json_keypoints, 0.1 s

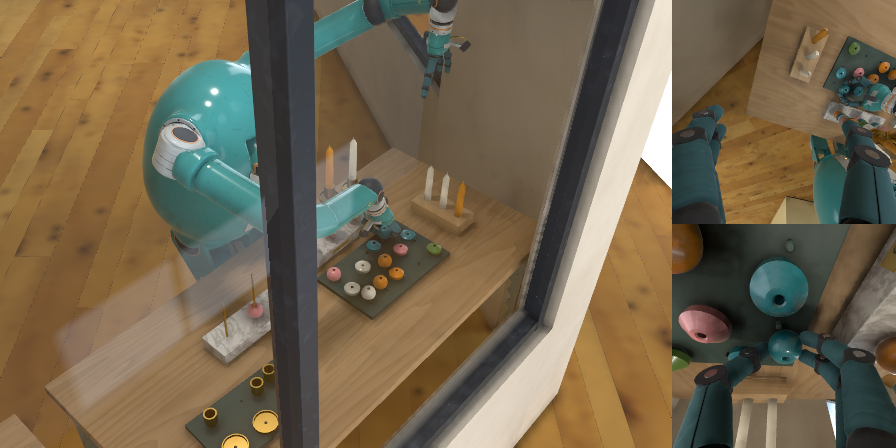R 427 112 38, 5 42 -90, -99 12 0, 31, tips 0 -24 146, 12 25 147, -12 23 147. L 445 367 394, 0 0 -100, 0 -100 0, 126, tips 0 75 145, 12 -74 147, -12 -74 147. Base. Camera 963 -1331 1432, -32 67 -67, 90 44 1
{"right": {"points": [420.7, 61.0, 146.3, 452.1, 108.9, 37.8, 401.4, 115.0, 37.8], "thumb": [0.0, -24.1, 146.2], "index": [11.5, 24.8, 146.7], "middle": [-11.5, 23.4, 146.6]}, "left": {"points": [445.2, 367.1, 514.2, 445.1, 293.7, 394.4, 445.1, 439.8, 394.0], "thumb": [0.0, 75.1, 145.4], "index": [11.5, -74.1, 146.5], "middle": [-11.5, -74.1, 146.5]}, "base": [0.0, 0.0, 0.000]}

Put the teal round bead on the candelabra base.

{"right": {"points": [420.6, 61.0, 146.3, 444.3, 109.8, 37.8, 409.0, 114.0, 37.8], "thumb": [0.0, -24.2, 145.9], "index": [11.5, 25.8, 146.7], "middle": [-11.5, 18.4, 146.7]}, "base": [0.1, 0.0, 0.000]}
